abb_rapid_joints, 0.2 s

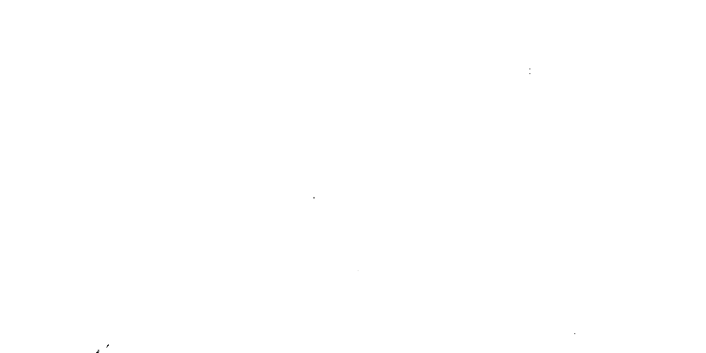R joints -38 134 20 114 36 -93 16, 553 -540 502, 49 -86 -14, 79 51 -34, 0, tips 0 0 146, 18 11 109, -18 11 108, -18 -11 108. L joints 102 4 -78 80 -81 105 -12, 467 -64 461, 0 0 -100, 0 -100 0, 126, tips 18 74 147, 18 -74 147, -18 -74 147, -18 74 147. Torso joints 535. Camera -183 -583 1329, 61 30 -73, 44 -90 0
T_ROB_R: MoveAbsJ [-37.7,133.9,20.5,114.3,36.1,-93.0,16.3], vmax, fine, tool0;
T_ROB_R: g_MoveTo 0.0;
T_ROB_R: Set_thumb [0.1,-0.1,146.3];
T_ROB_R: Set_index [18.4,11.0,108.5];
T_ROB_R: Set_middle [-18.4,11.0,108.2];
T_ROB_R: Set_ring [-18.4,-11.0,108.2];
T_ROB_L: MoveAbsJ [102.3,4.1,-77.7,79.8,-81.0,104.7,-11.9], vmax, fine, tool0;
T_ROB_L: g_MoveTo 126.1;
T_ROB_L: Set_thumb [18.4,74.0,146.6];
T_ROB_L: Set_index [18.4,-74.1,146.5];
T_ROB_L: Set_middle [-18.4,-74.1,146.5];
T_ROB_L: Set_ring [-18.4,74.1,146.5];
Set_torso [534.7];

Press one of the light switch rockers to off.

T_ROB_R: MoveAbsJ [-39.0,134.0,20.4,111.3,35.4,-90.7,15.7], vmax, fine, tool0;
T_ROB_R: Set_index [18.4,10.6,108.1];
T_ROB_R: Set_middle [-18.4,11.5,108.0];
T_ROB_R: Set_ring [-18.4,-11.5,108.0];
